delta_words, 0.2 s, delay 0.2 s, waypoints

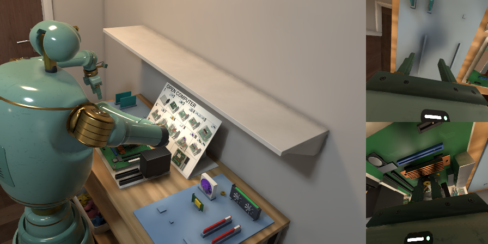R -177 903 1219, 42 89 20, -43 0 90, 18. L -365 817 1506, 16 98 12, 58 0 -81, 60. Base. Camera 964, 6 53 85, 99 -11 0

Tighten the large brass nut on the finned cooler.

R left 1 up 2 away 1 cw 17 close 18 L near 1 B500500500
